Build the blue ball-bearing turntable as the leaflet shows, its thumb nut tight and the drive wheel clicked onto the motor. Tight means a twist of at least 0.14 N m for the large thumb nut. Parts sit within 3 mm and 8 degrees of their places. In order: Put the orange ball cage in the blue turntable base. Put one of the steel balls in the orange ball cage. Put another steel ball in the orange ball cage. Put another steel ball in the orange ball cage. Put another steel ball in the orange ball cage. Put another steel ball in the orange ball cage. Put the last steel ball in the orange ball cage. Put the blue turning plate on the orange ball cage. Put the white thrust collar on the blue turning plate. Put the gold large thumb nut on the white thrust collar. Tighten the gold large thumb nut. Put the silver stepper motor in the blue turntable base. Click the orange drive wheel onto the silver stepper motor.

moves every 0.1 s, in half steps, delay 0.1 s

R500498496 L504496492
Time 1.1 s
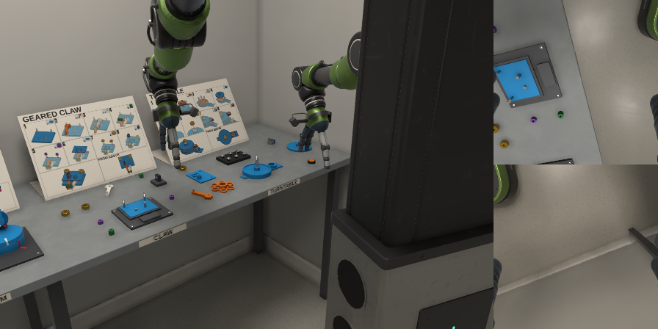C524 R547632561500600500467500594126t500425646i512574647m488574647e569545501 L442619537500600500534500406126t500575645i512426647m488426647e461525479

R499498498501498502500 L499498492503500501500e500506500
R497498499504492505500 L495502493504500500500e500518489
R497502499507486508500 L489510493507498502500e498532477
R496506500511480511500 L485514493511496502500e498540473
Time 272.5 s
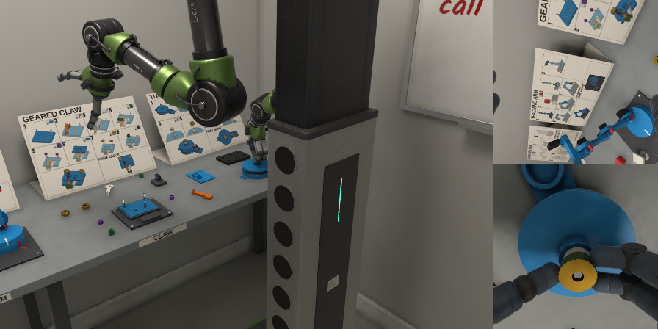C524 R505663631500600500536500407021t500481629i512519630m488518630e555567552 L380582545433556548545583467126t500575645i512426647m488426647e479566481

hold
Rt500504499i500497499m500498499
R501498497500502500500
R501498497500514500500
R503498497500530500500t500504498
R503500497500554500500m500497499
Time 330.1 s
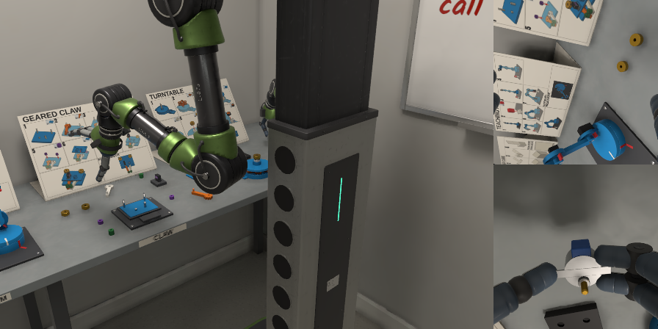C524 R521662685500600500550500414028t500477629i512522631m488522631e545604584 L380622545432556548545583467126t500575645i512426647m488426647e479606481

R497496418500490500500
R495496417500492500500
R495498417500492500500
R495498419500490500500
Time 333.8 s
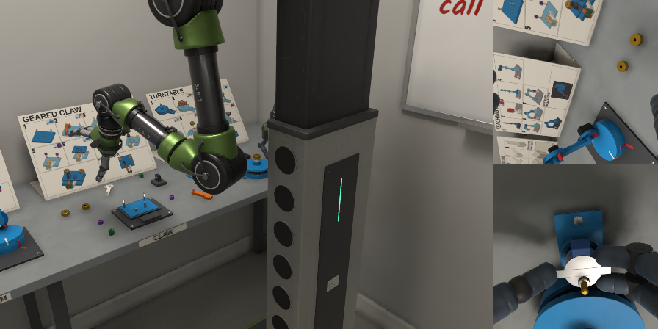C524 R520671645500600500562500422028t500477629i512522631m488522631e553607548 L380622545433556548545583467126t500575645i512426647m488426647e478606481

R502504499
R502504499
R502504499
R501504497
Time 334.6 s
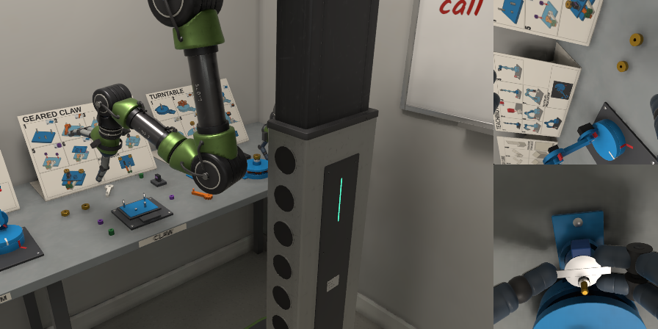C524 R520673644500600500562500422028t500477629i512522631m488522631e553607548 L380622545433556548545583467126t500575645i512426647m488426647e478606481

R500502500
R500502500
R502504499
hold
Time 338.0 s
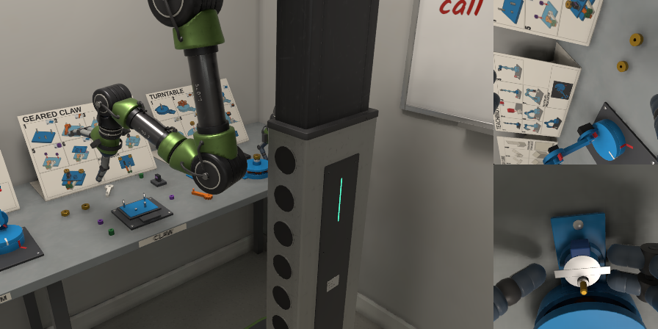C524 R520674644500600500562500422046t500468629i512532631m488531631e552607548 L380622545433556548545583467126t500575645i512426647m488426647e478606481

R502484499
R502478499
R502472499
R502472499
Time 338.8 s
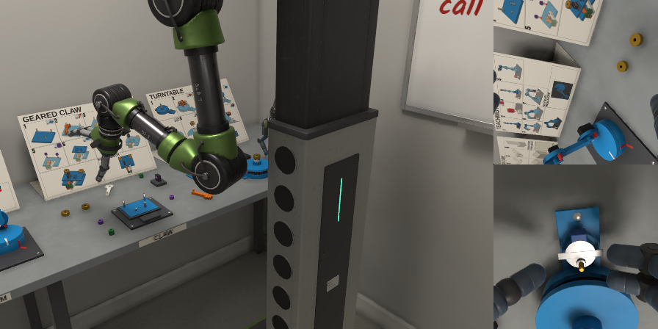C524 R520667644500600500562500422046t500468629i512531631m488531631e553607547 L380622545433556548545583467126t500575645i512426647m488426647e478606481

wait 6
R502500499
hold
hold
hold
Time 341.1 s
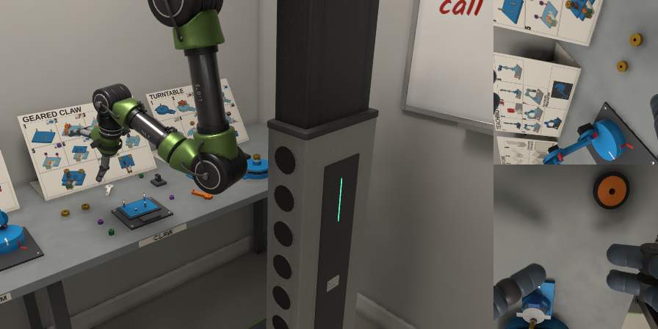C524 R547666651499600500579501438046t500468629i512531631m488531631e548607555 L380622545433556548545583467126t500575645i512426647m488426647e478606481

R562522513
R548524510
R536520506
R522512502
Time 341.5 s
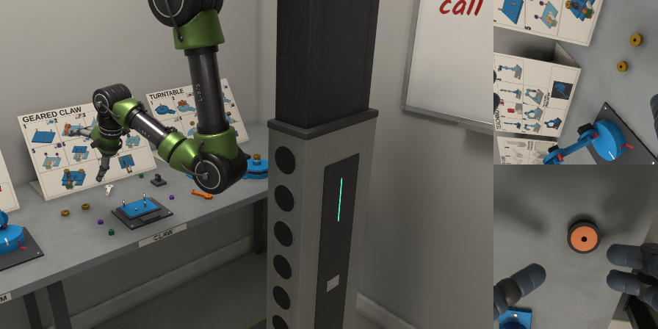C524 R558669654500600500581500442046t500468629i512531631m488531631e549608561 L380622545433556548545583467126t500575645i512426647m488426647e478606481

hold
R504500499
hold
hold
R499502498t500501500i500499500m500499500
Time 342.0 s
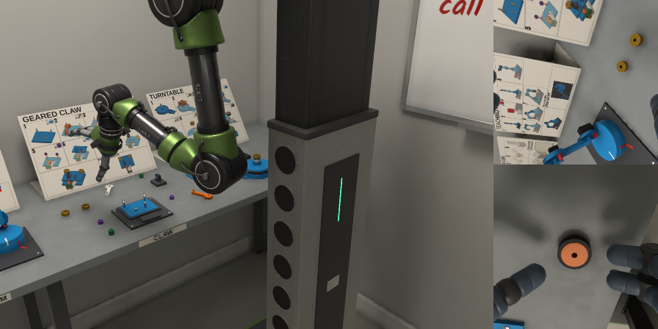C524 R561671654500600500581500442046t500468629i512531631m488531631e550608562 L380622545432556548545583467126t500575645i512426647m488426647e478606481

R500506500t500503499i500497499m500497499
R500510500t500501500i500499500m500499500
R501512502t500503499i500498499m500498499
R498514501t500500501i500500501m500500501
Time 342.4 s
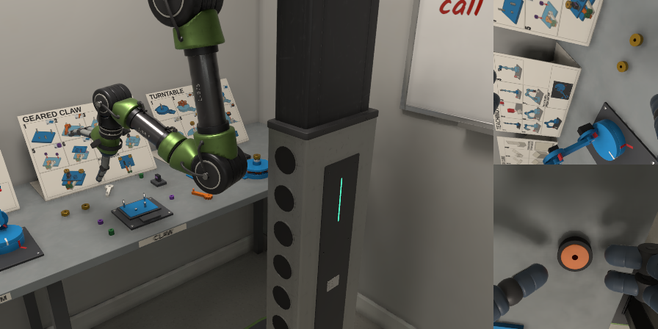C524 R561672654500600500581500442043t500470629i512530630m488530630e550608562 L380622545433556548545583467126t500575645i512426647m488426647e478606481

R498514501t500502500i500498500m500498500
R497514499t500500501i500499500m500499500
R499514498m500499500
R499514498
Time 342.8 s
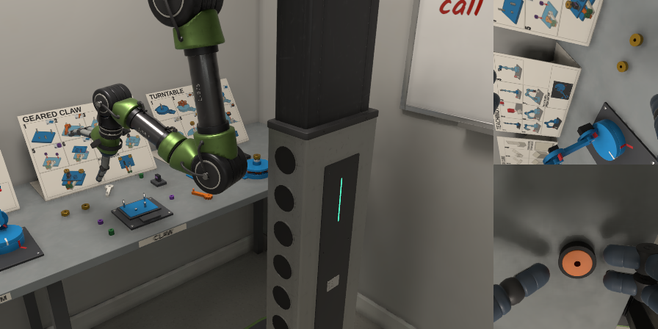C524 R560675655500600500581500442040t500471630i512529630m488528630e550608563 L380622545433556548545583467126t500575645i512426647m488426647e478606481

R499512498
R499510498
R499508498
R499506498
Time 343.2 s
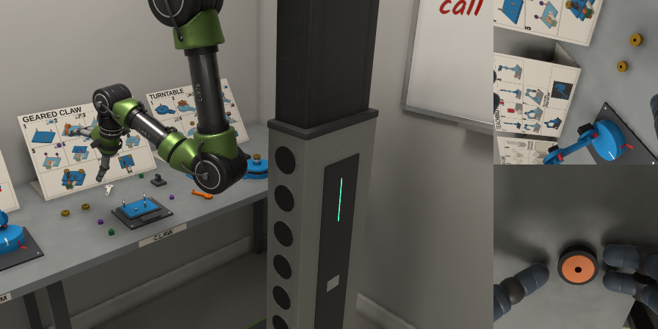C524 R560677655500600500581500442041t500471630i512528630m488528631e550608563 L380622545433556548545583467126t500575645i512426647m488426647e478606481

R499504498
hold
R501502497
hold
R501498497
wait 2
Rt500500499
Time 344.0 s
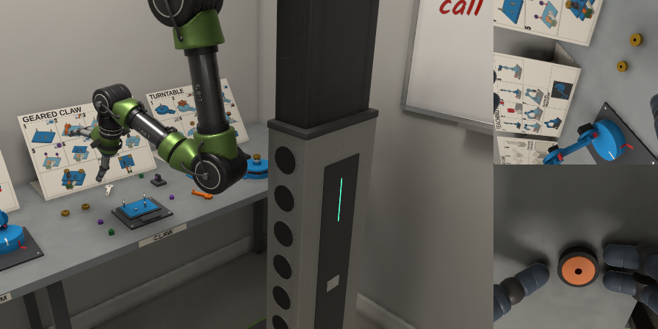C524 R560677655500600500581500442041t500471630i512528630m488528631e550608563 L380622545433556548545583467126t500575645i512426647m488426647e478606481

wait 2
Rt500505500i500495500m500495500
hold
Ri500495500m500495500
Rt500504500i500495500m500495500
Rt500504500i500495500m500495500
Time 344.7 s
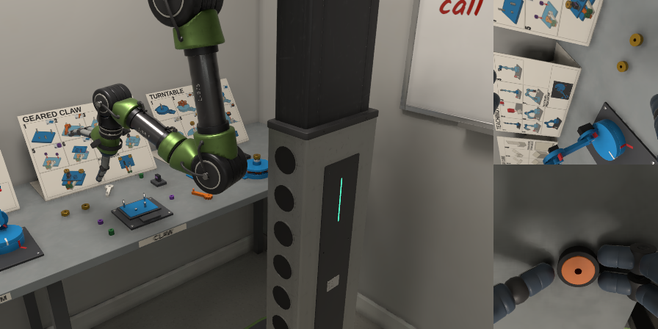C524 R560677654500600500581500442031t500475629i512524630m488524631e550608563 L380622545432556548545583467126t500575645i512426647m488426647e478606481

Rt500504500i500495500m500495500
Rt500499500i500501500m500498500
Rt500502499i500499499m500499499
Rt500504498i500497499m500498499
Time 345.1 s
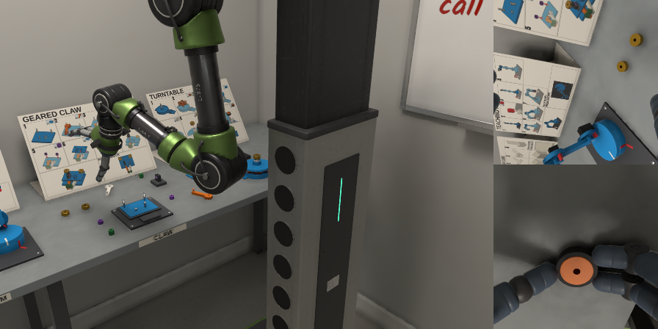C524 R560677655500600500581500442026t500477630i512521631m488520631e550608563 L380622545432556548545583467126t500575645i512426647m488426647e478606481

Rt500504498i500498499m500499499
Rt500503499i500498499m500498499
hold
hold
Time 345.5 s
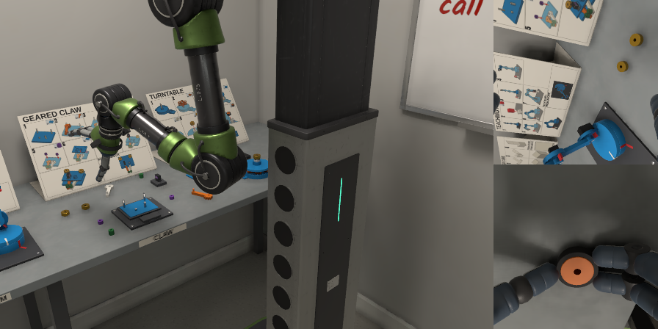C524 R560677655500600500581500442025t500478629i512521630m488520631e550608563 L380622545432556548545583467126t500575645i512426647m488426647e478606481

R501490497
R501478497
R499464498
R494456496i500497499
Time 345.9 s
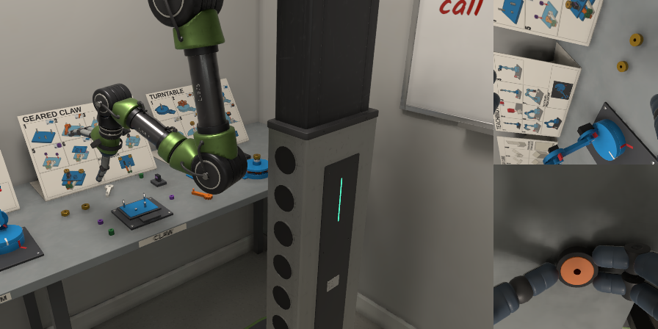C524 R560676654500600500581500442025t500478629i512521630m488520631e550608563 L380622545432556548545583467126t500575645i512426647m488426647e478606481

R480452492t500503499
R465454487
R452456486m500497499
R445460484
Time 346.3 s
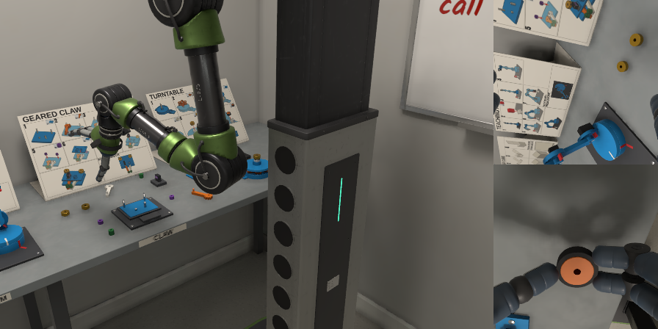C524 R558669654500600500581500442025t500478629i512521630m488520631e549608560 L380622545432556548545583467126t500575645i512426647m488426647e478606481

R445460484
R446464482
R444466482
R440470482t500504499
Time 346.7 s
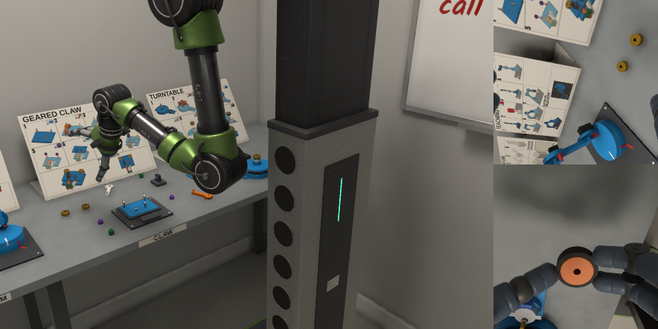C524 R548662651501600500581499442025t500478629i512521630m488520631e548608556 L380622545432556548545583467126t500575645i512426647m488426647e478606481

R437474481
R437478481
R437484481501500502500
R437488481
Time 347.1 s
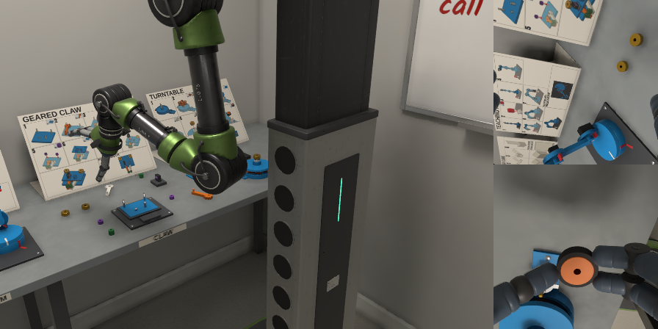C524 R539658648501600500581499442025t500479629i512521630m488520631e549607552 L380622545432556548545583467126t500575645i512426647m488426647e478606481

R437492481
R437496481
R442502481
R448506481
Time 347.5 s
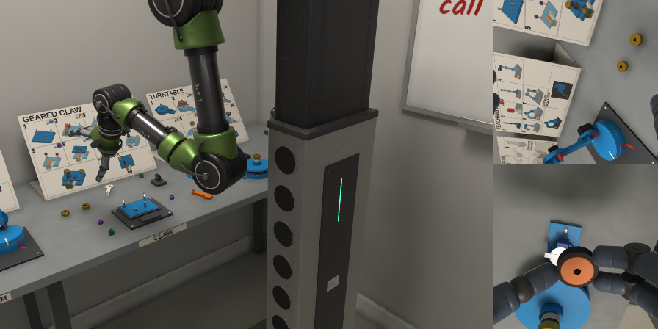C524 R527656645500600500581500442025t500479629i512521630m488520631e550607549 L380622545432556548545583467126t500575645i512426647m488426647e478606481

R460512485
R470514488
R483510494
hold
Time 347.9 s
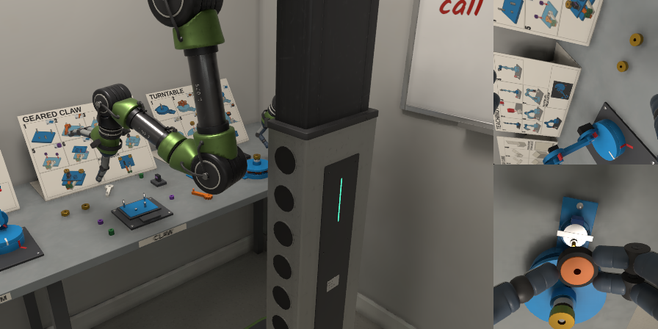C524 R519658642500600500581500442025t500479629i512521630m488520631e552607548 L380622545433556548545583467126t500575645i512426647m488426647e478606481

hold
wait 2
R502504499
R502508499
R502512499
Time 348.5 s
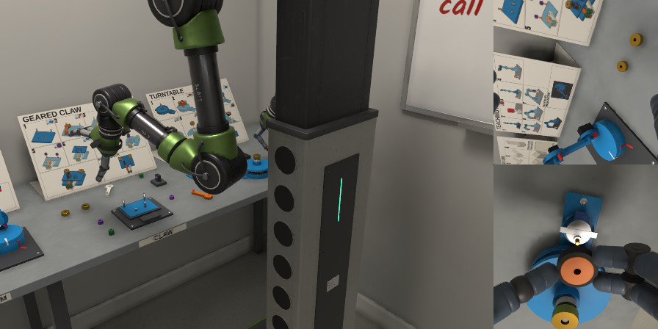C524 R518659642500600500581500442025t500479629i512521630m488520631e552607548 L380622545433556548545583467126t500575645i512426647m488426647e478606481

R502512499
R501512497
R501512497
R501512497
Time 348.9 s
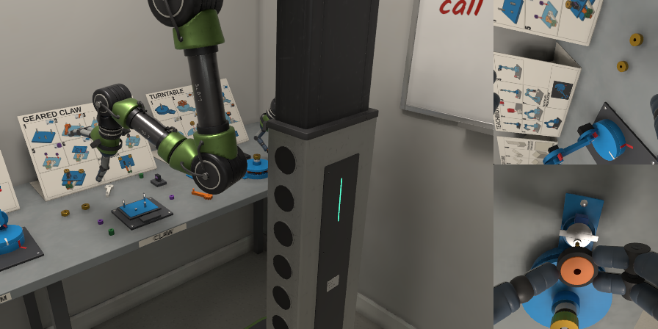C524 R519661642500600500581500442025t500479629i512521630m488520631e552607548 L380622545433556548545583467126t500575645i512426647m488426647e478606481

R502514499
R502514499
R502512499
R501512497
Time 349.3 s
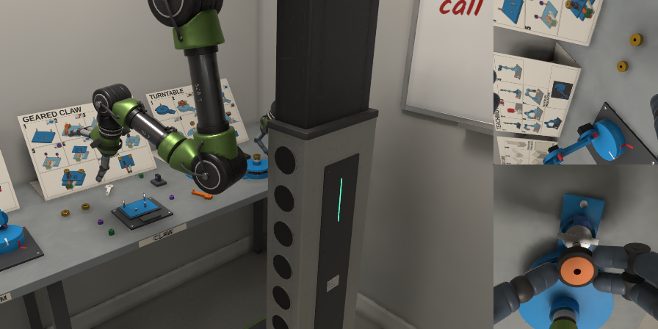C524 R519664642500600500581500442025t500479629i512521630m488520631e552607548 L380622545433556548545583467126t500575645i512426647m488426647e478606481

R503512497
R501512497
R502512499
hold
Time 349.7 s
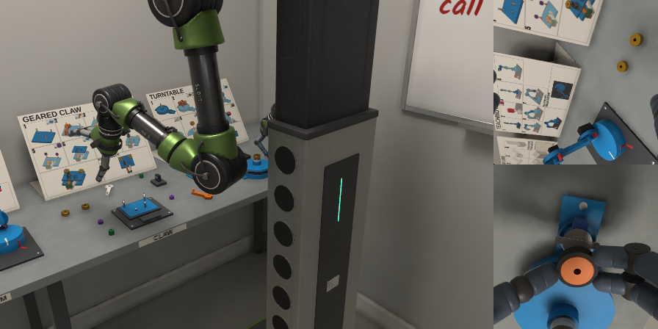C524 R519666642500600500581500442025t500479629i512521630m488520631e552607547 L380622545433556548545583467126t500575645i512426647m488426647e478606481

R502506499
hold
hold
hold
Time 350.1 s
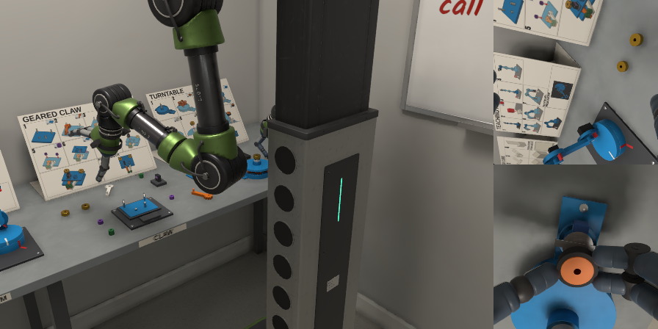C524 R519667642500600500581500442025t500479629i512521630m488520631e552607548 L380622545433556548545583467126t500575645i512426647m488426647e478606481

hold
R499500498
hold
R497502497
R497502497
R499504496
hold
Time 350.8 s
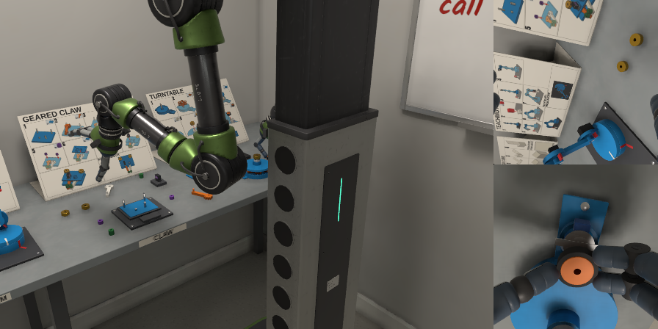C524 R518668642500600500581500442025t500479629i512521630m488520631e552607548 L380622545433556548545583467126t500575645i512426647m488426647e478606481

R502502499
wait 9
R499500498
hold
R499498498
R502498499
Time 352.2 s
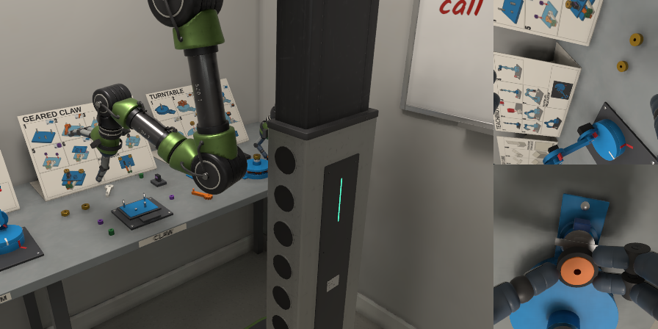C524 R518668642500600500581500442025t500479629i512521630m488520631e552607547 L380622545433556548545583467126t500575645i512426647m488426647e478606481

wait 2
R502500499
hold
R500502500
R500502500
